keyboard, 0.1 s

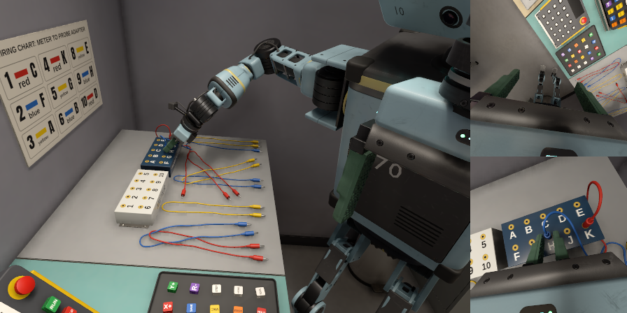R -206 524 877, -62 78 9, 14 -1 99, 19. L 152 170 147, -1 100 0, -63 -1 78, 110. Base. Camera 587, 4 53 85, 100 -7 0

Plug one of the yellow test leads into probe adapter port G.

R> d4 r13 l1 z3
